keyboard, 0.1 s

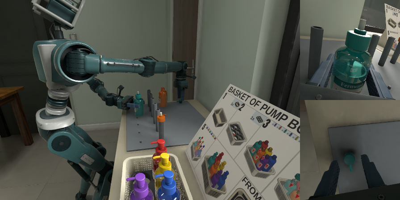R 187 375 1065, 0 100 0, 26 0 -97, 40. L -70 346 901, 91 0 -41, -41 0 -91, 52. Base. Camera 1241, -1 34 94, 100 4 0

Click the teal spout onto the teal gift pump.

R> f2 L> x10
